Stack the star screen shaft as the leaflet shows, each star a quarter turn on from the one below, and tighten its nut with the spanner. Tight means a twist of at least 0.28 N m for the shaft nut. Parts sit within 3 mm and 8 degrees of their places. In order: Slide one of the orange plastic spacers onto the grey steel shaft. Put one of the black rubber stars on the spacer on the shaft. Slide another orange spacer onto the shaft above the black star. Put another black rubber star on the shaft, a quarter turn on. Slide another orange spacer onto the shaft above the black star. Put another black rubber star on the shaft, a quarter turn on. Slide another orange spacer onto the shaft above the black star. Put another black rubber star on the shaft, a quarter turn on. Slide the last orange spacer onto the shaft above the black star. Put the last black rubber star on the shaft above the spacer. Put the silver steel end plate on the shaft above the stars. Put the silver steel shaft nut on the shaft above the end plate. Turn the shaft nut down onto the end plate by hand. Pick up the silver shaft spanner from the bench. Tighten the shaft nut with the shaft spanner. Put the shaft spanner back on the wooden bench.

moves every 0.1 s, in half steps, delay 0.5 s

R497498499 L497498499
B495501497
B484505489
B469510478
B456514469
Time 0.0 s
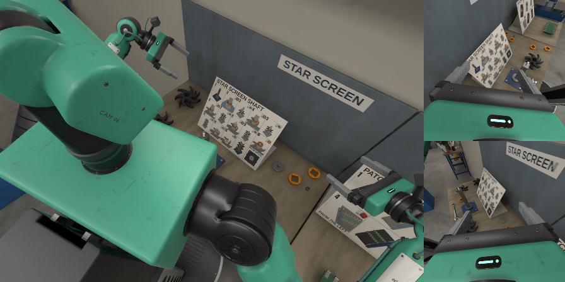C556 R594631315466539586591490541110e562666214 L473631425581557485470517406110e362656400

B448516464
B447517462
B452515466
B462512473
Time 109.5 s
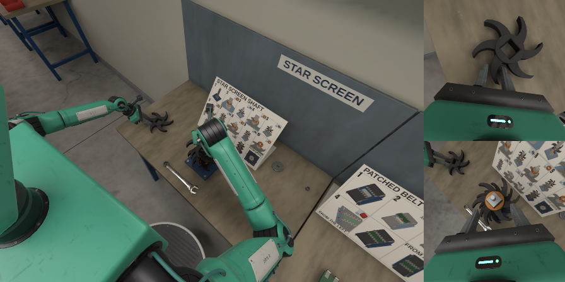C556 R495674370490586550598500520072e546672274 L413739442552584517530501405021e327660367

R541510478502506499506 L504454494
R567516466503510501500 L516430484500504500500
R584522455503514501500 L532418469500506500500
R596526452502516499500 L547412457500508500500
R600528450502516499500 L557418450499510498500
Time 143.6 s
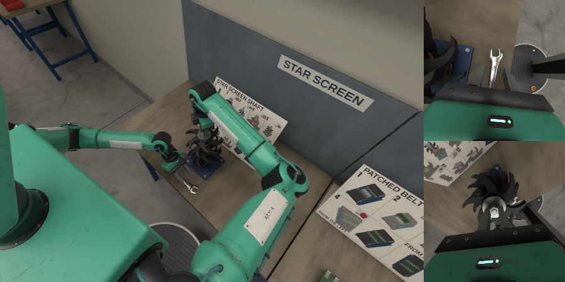C556 R493676377499600499526500404018e550636305 L472727347541584464433500426042e357676370

R502498499502502499500
hold
hold
R502498499500500500510
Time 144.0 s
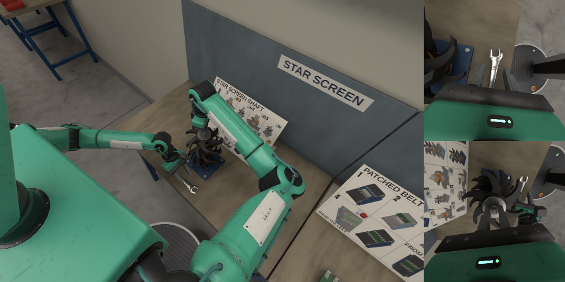C556 R493676378500600500460500408018e548639305 L472727347541584464433500426042e357676370

hold
hold
hold
R501498496502492499500
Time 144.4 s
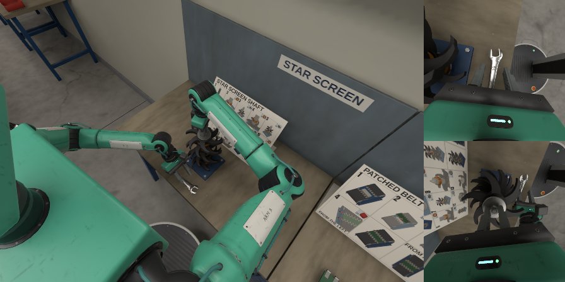C556 R493676378500600500459500409018e548639305 L472727347541584464433500426042e357676370

R501498496502456499500
R501498497500416500500
R501498497500394500500
R499498498500390500500
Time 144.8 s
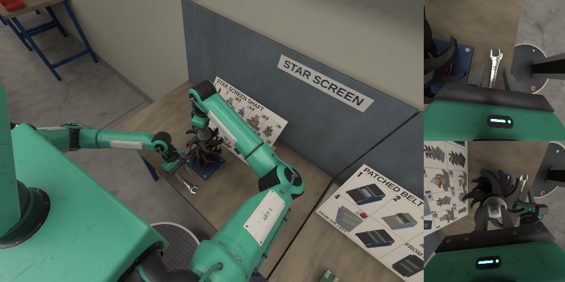C556 R493676378500600499459499409028e548639305 L472727348541584464433500426042e357676370

R499498496500390500500
R499498498498390501500
R501498497498392501500
R501498497501390502500
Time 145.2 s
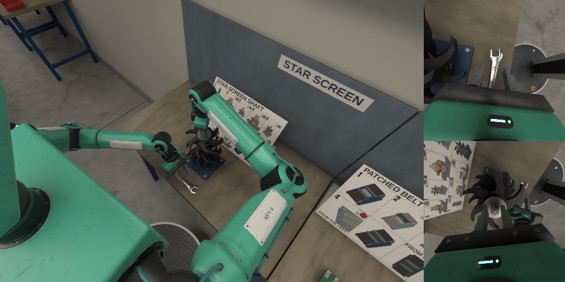C556 R493676378500600500488500401028e549637305 L472727347541584464433500426042e357676370

R501498496501392502500
R501498496500392500500
R501498497500390500500
R499498498501390502500
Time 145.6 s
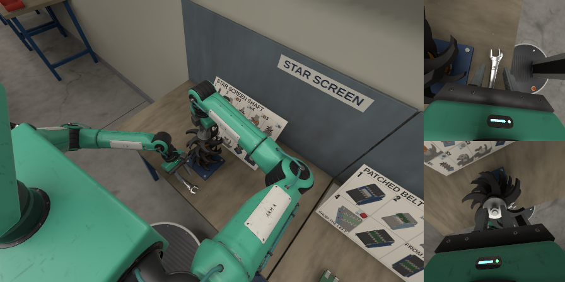C556 R493676378500600500564500423028e551631306 L472727347541584464433500426042e357676370

R499498498499392503500
R501498497500392500500
R501498497500390500500
R501500496500390500500
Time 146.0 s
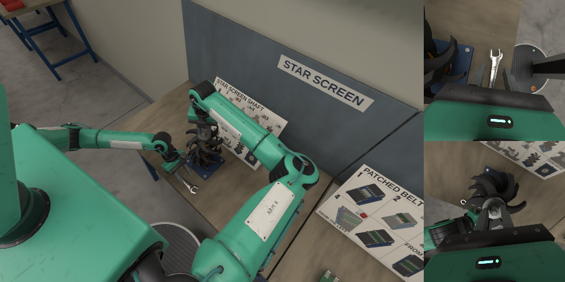C556 R493676378500600500600500492028e553626307 L472727347541584464433500426042e357676370

R499498496501390502500
R499496496501392502500
R501498497498390501500
R501498497500390500500
